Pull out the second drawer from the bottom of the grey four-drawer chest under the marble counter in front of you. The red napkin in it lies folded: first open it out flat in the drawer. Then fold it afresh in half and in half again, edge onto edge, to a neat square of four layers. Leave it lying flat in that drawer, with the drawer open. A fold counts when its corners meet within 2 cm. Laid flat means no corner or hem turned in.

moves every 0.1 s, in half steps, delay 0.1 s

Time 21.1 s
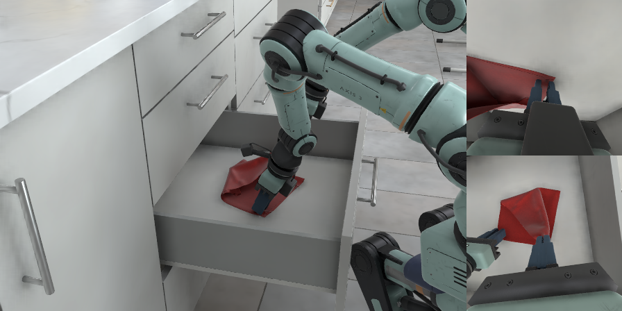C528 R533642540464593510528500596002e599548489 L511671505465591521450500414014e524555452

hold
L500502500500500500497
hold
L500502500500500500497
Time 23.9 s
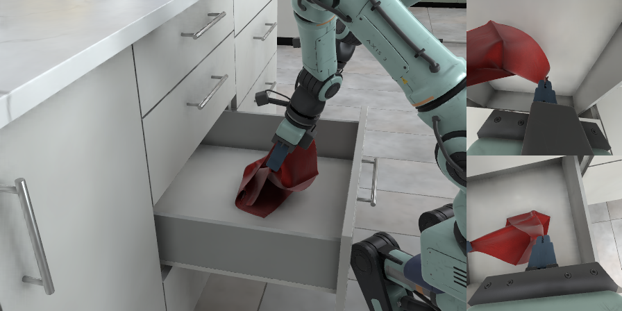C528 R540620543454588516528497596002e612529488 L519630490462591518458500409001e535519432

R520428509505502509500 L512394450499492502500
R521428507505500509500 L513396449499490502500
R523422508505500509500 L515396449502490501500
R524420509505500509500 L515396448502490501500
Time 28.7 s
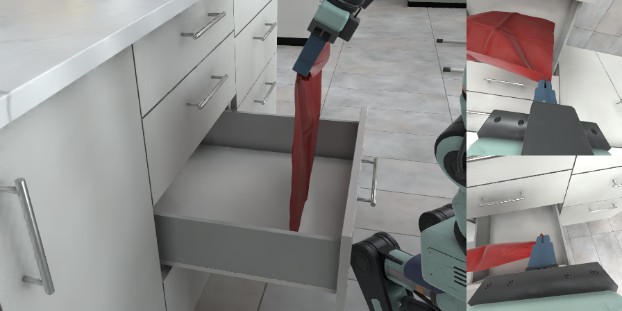C528 R550570547440576525530493595002e635508480 L526570466457589513472500404001e567499388

R319502553519502522500 L327500554508498526500
R299502563521502527500 L302502561510500531500
R318500555520502529500 L318500555510500531500
R348500547516502527500 L347500544510500527500
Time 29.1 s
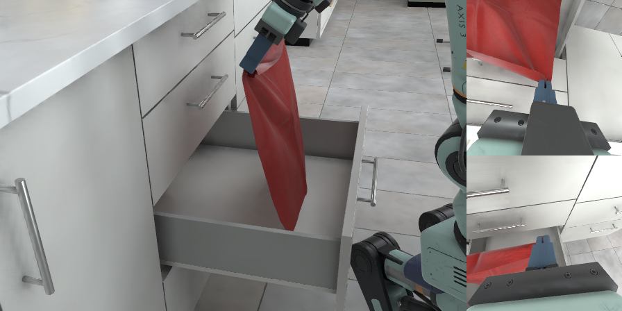C528 R523570555433567532532487594002e619519483 L500571474446583515472500404001e561499397

R377500538515502525500 L375498537507500523500
R410502527511500518500 L410502527506500516500
R446510517 L446510517
R477548507 L479550508
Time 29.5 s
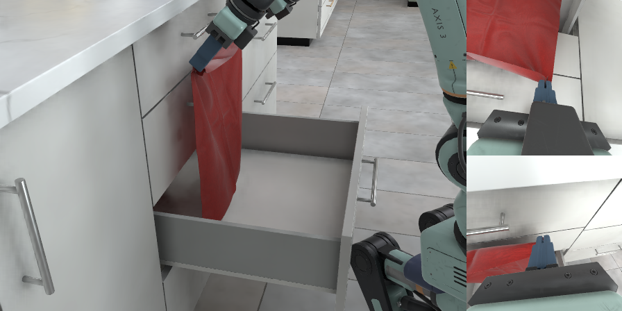C528 R503571561425555537534485593002e603540489 L480571479437575518472500404001e552502406

R495600502499500497500 L495602502
R501648498495500491500 L500648500
R505662498494502489500 L502662501
R500644500498502495500 L495644502501500503500
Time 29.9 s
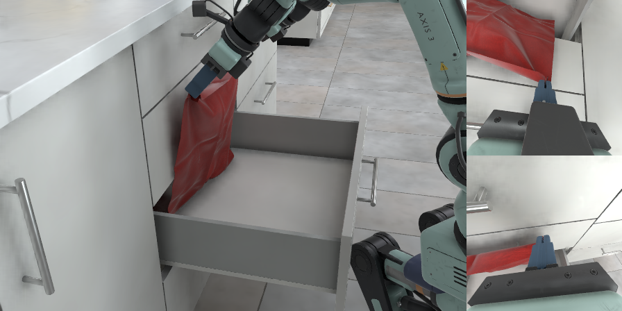C528 R501591561427557536534485593002e601548491 L478591480436574519472500404001e545506413

R487618505503500503500 L484620506502500505500
R472588509507498510500 L471588511504500511500
R461560513509498513500 L464562512504500511500
R467534509510500511500 L469534510
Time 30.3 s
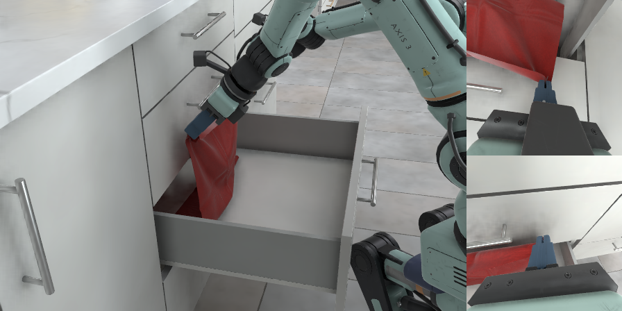C528 R498608562425554537534484593002e599560494 L474609481433571519472500404001e537514422

L480516506502500505500
R495504502503500503500
hold
hold
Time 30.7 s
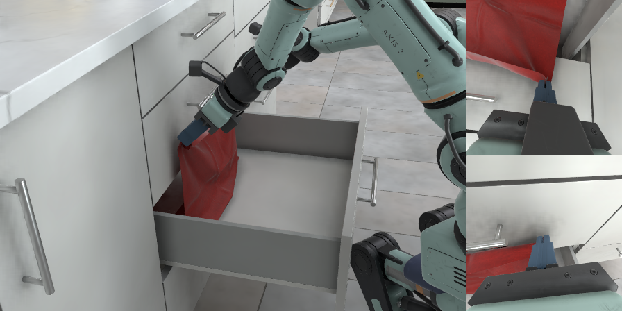C528 R495611563423551539535482592002e598564494 L472611482431569520472500404001e535516423

hold
hold
hold
hold
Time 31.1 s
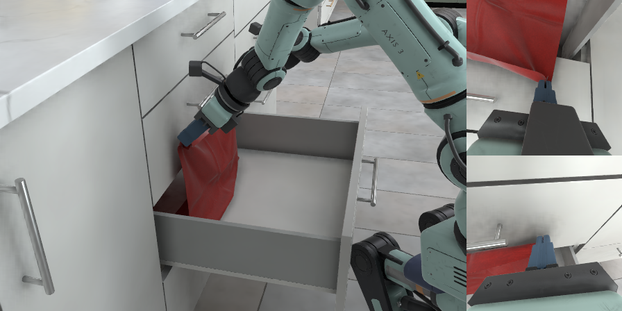C528 R495611562423551539535483592002e598564494 L472611482431569520472500404001e535516423

hold
hold
hold
hold
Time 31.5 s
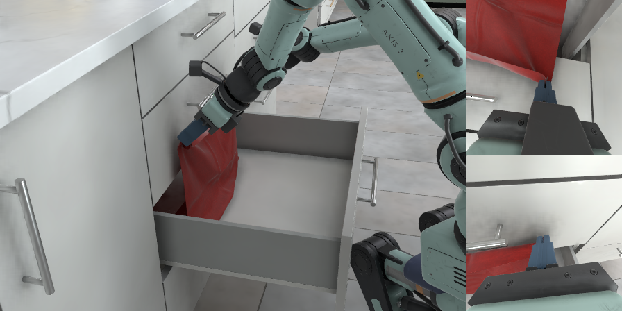C528 R495611562423551539535483592002e598564494 L472611482431569520472500404001e535516423

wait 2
R534516489490502480500 L536514488496500485500
R572532478479502459500 L574530477491500472500
R608556466471504445500 L610556467488500459500
R626574466471504443500 L623576462486500458500
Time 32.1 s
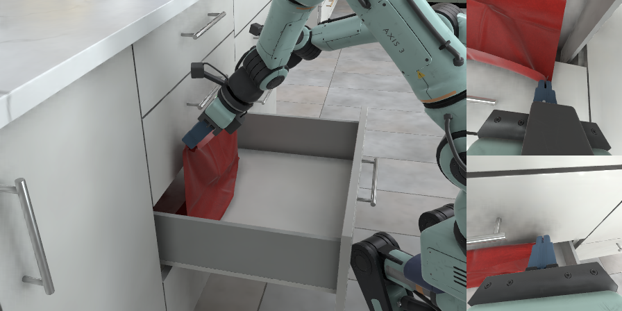C528 R502614560430562535533484593002e598557492 L479613480438576518472500404001e537514422

R630594463472502447500 L626594461486500458500
R632602462474502451500 L629600460486500458500
R631606459475502453500 L629604460488500459500
R623602462479502455500 L621602463489500462500
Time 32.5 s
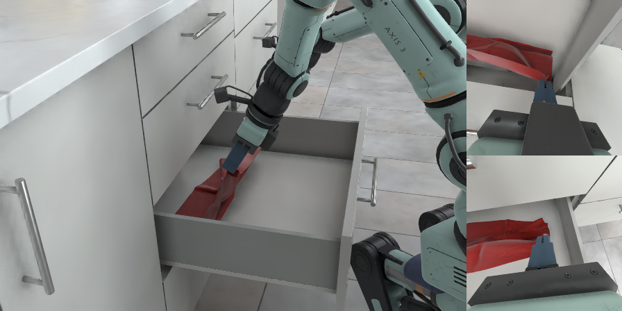C528 R523629555453585525531489595002e599550490 L500629474458590512472500404001e535516424

R588574472484500468500 L585574473493500472500
R549540485 L546538486
L513510495498500495500
hold
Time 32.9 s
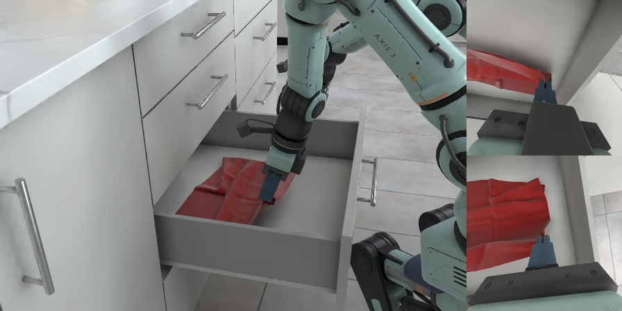C528 R537640550469593518529492595002e599550490 L514640470472596509472501404001e533519427

hold
hold
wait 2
R536536488496500485500 L538534489497500488500e484520510
R574570477493502472500 L574570477493500477500
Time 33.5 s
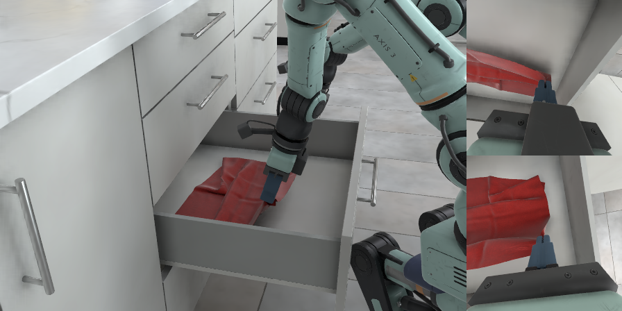C528 R537640550469593517529492595002e599550490 L514640470472596508472500404001e533519428

R605600469488502459500 L605600467489500466500
R607602468486502458500 L607604468488500464500
R600598469487502457500 L602598470487500461500
R590592471487502457500 L590592471488500459500
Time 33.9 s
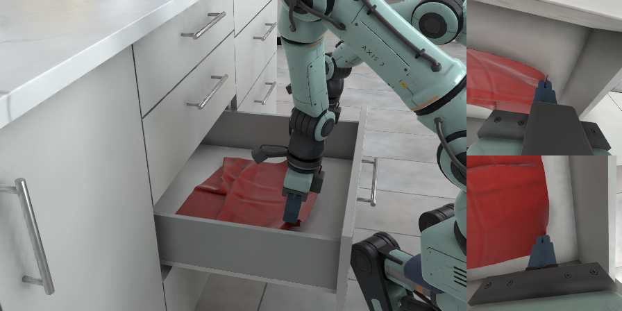C528 R553656546490599512528492596002e596557489 L530656465490599503472500404001e526531435

R574582477485502456500 L573580476488500459500
R556568484485502462500 L554568483490498465500
R526548492487500485500 L527546495497498488500
R500528500495500511500 L503528499504500511500e512516532
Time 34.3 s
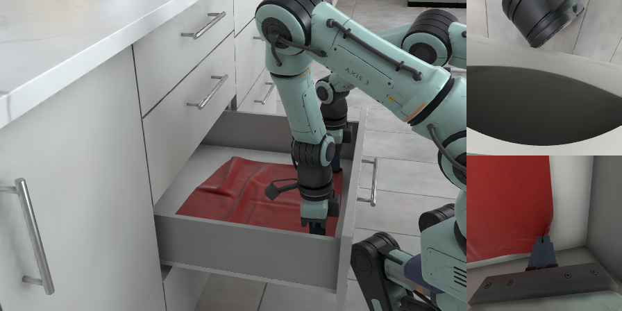C528 R566669542514599504527493596002e594570490 L542669461513599496472500404001e520543438

R488512503498500523500 L489510504508500521500e524496533
R488504503501500518500 L489504504
hold
hold
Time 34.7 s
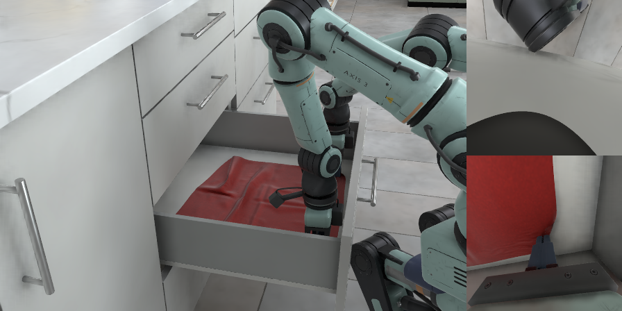C528 R565671543505600502528497596002e596568492 L541672462504600499473500404001e522542443

hold
hold
R500500500
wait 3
R500500500
hold
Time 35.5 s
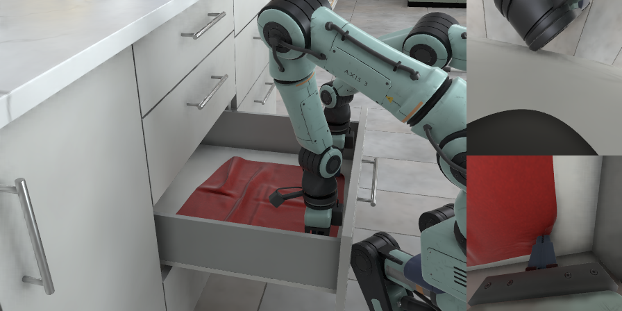C528 R565671543505600502528497596002e596567492 L541672462504600499473500404001e523542443

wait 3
R498504499499500502511
R497506501497500505500
R496508500497500507500
R496508505497500507500
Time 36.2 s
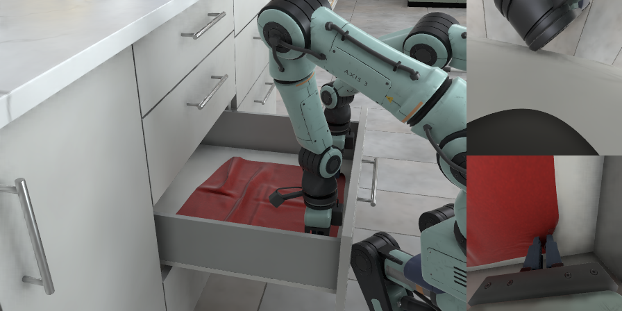C528 R564672543503600501528498596013e596567493 L541672462504600499473500404001e523542443

R498506508497500505500
R503506517
R509506528
R513506539
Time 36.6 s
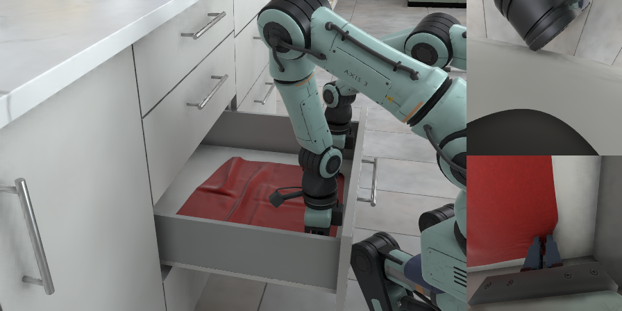C528 R564672545500600500528500596012e598569495 L541672462504600499473500404001e522542443

R515506544
R518504548
R517504543508500497500
R516504541516500494500
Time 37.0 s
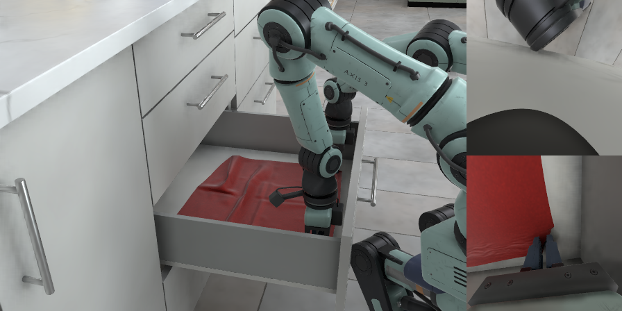C528 R566672551500600499528501596013e600572498 L541671463504600500473501404001e522542443

R513502535523500493500
R512500527524500491500
R509486518519500493500
R506472507511500496497
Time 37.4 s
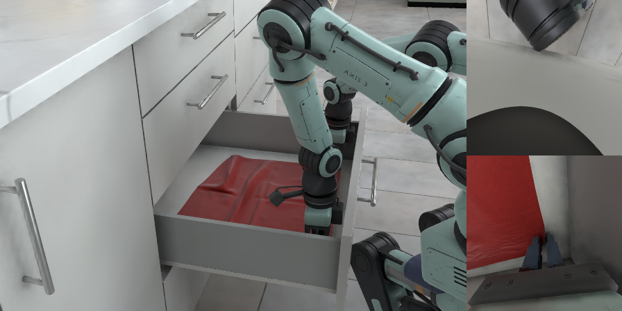C528 R567672555503599510528489595015e598572496 L541671463504600501473502404002e522543443

R490456489497500503500
R472454465484500506500 L501500494497502501500
R469464462482500505500
R482480476
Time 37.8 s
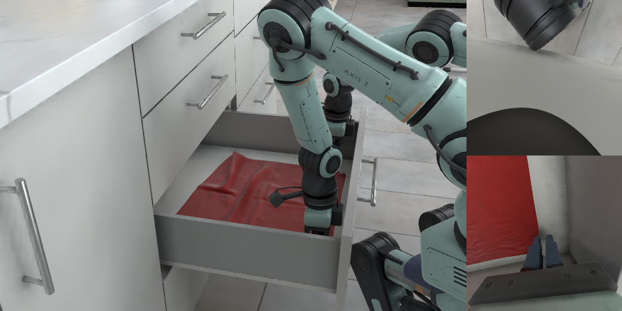C528 R564665551501600505528495596012e598566495 L541672462504600499472500404001e523542443

R494494493496500500500
hold
hold
hold
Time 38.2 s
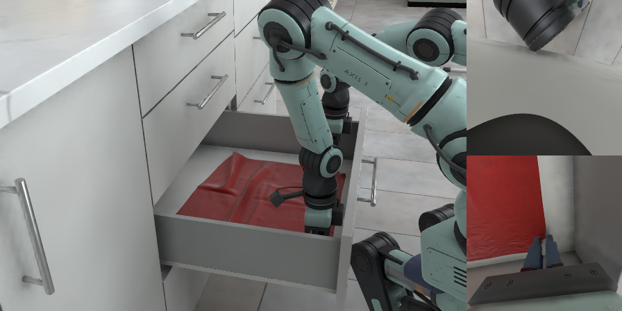C528 R563664550501600503528497596012e599566495 L541672462504600499472500404001e523542443

hold
R498510471497500501500
R495520445
R491532423495500502500
R492536428495500502500
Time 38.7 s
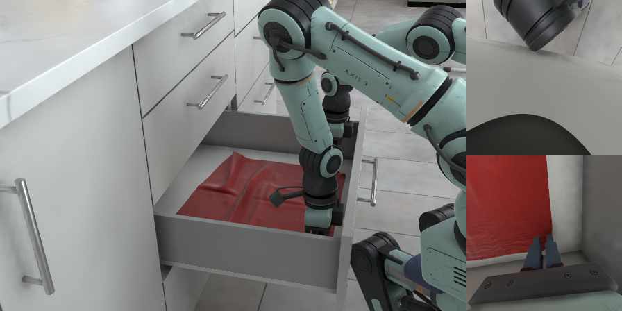C528 R562666543501600502528498596012e597563493 L541672462504600499472500404001e523542443

R496538452
R498534475
R504524502
R505514518
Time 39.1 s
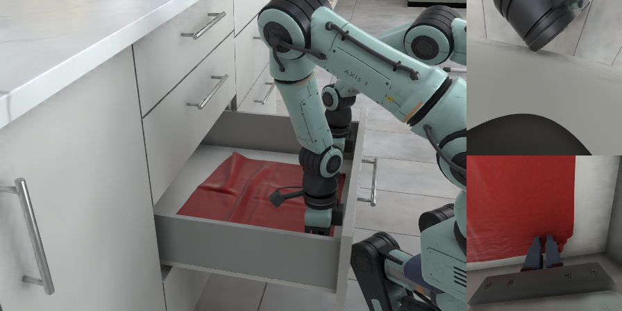C528 R562672537500600500528500596012e595565491 L541672462504600499472500404001e523542443

R509504533
R512504541
R516504547
R517504550
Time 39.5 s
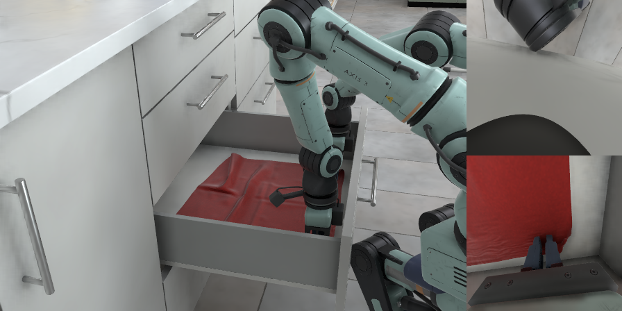C528 R563672543500600500528500596012e597568494 L541671462504600499472500404001e523542443

R519504550
R519504550
R518504548505500498500
R516502542508500497500
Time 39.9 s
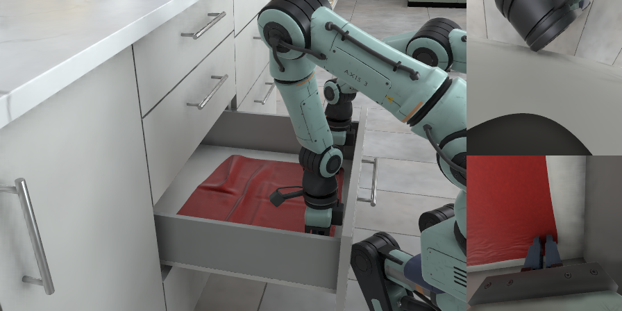C528 R566672551500600500528500596011e601573499 L541671462504600500472501404001e523542443

R512502532516500494500
R511498525519500493500
R506486511
R500472500
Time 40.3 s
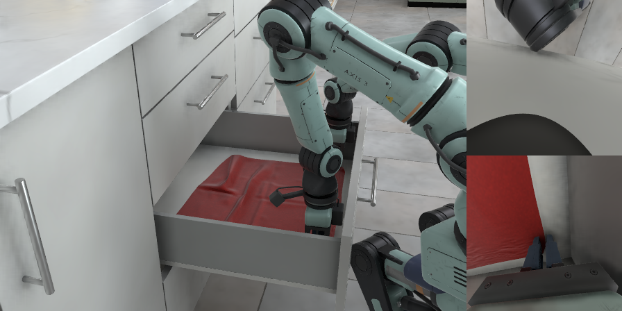C528 R567672555503600508528491596012e599572497 L541672462504600499472500404001e523542443

R481456478492500503500
R468450459481500507500
R471462462481500507500
hold
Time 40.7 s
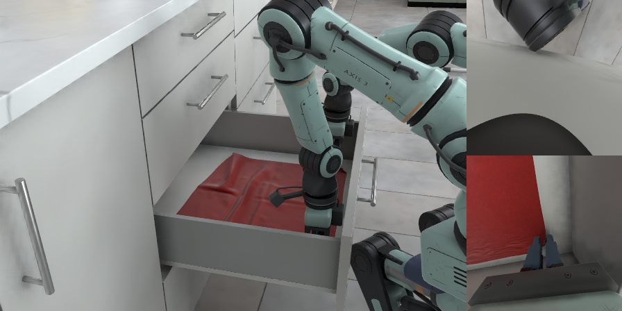C528 R564665550500600502528498596012e599566496 L541672462504600499472500404001e523542443

hold
R499500497
hold
R498500499498496499506
R495502496499482497500
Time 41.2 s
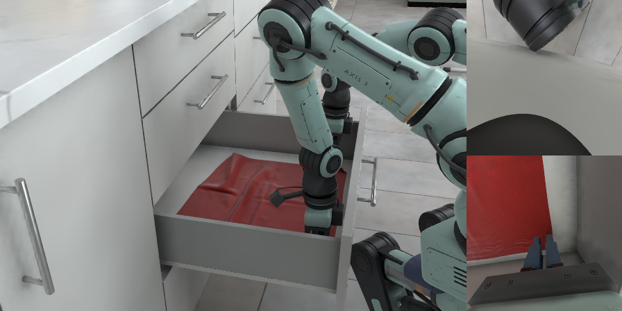C528 R563664549500600500528500596014e599566496 L541672462504600499472500404001e523542443

R493502492500464496512
R489504486500440496500
R487504485500422496508
R487506481498410495500
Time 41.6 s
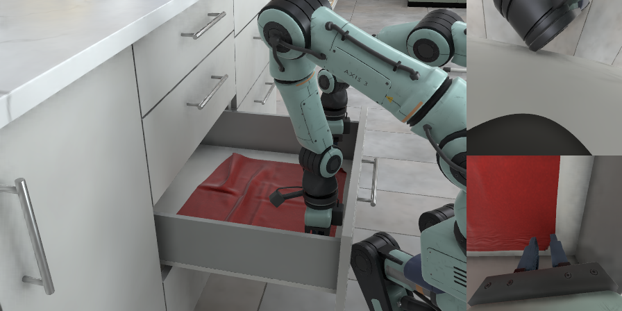C528 R561664547502600500499500600034e599567496 L541672462504600499472500404001e523542443

R489508482497408497506
R491508481496406498500
R495510482497406501506
R499512482497406501500
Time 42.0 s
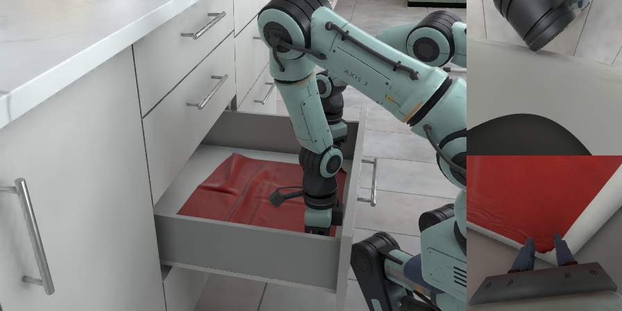C528 R560666544504600500447502585046e599567496 L541672462504600499472500404001e523542443

R502516481497406503504
R507518481496406505500
R508520482497410507500
R505522489497432505500
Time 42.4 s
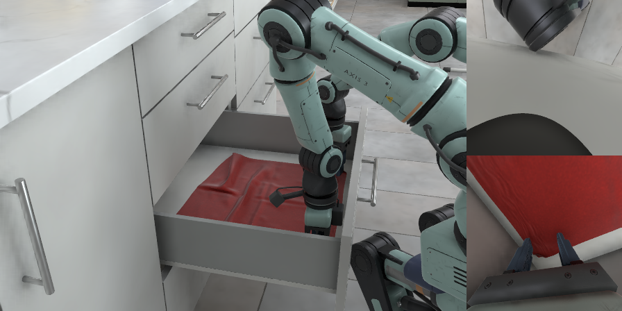C528 R560668541502600500414502551050e600565497 L541672462504600499472500404001e523542443

R505526498499460502500
R504522511500484500500
R508514521500494500500
R510506531
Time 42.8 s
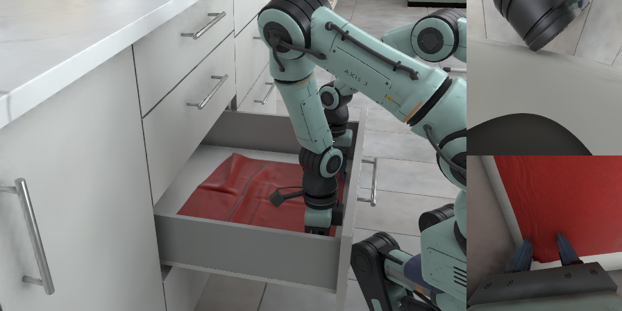C528 R562672542500600500404500528050e602567500 L541672462504600499472500404001e523542443

R512502536
R511502538
R511502538
R510504535
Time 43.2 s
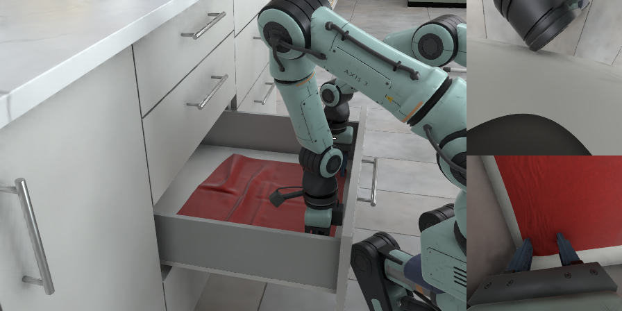C528 R563672548500600500404500528050e604571502 L541672462504600499472500404001e523542443

R511504529
R508504521
R506506511
R504506506
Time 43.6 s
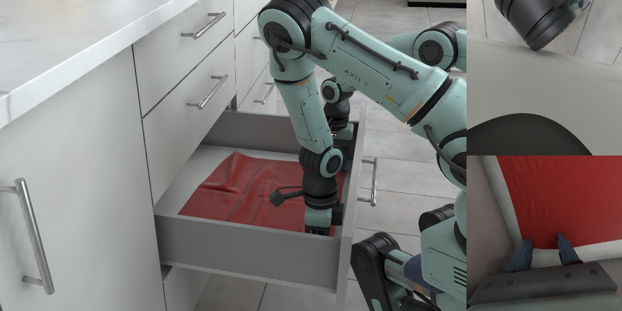C528 R564672552500600499404500527049e606574504 L541671462504600499472500404001e523542443

R503504503
R503494503
R500480500501504498493
R492456483500526496500
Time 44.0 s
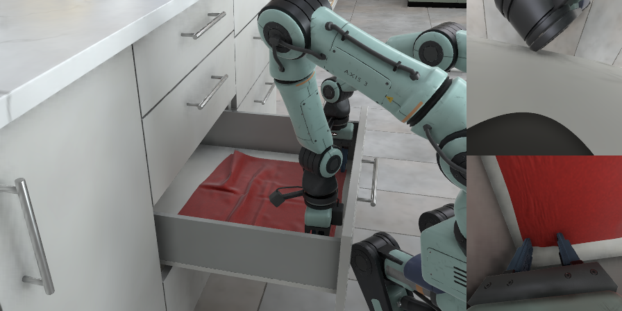C528 R565672552500600500404500528048e606573504 L541672462504600499472500404001e523542443

R482438463499550493500
R475444444500574491493
R476462434502586492500
R477480426502592492496
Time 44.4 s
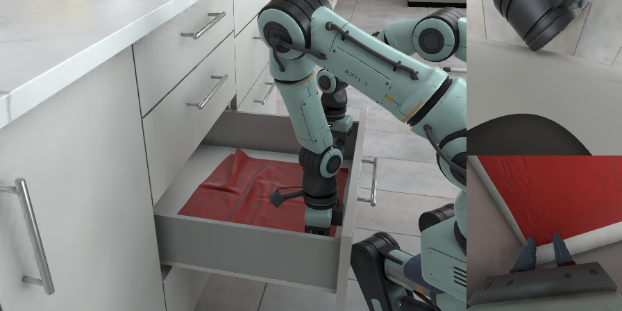C528 R561663544504600499420504559035e602564498 L541672462504600499472500404001e523542443

R478488424503596493492
R478492419503596493500
R480496414504594491500
R482498406506594487500
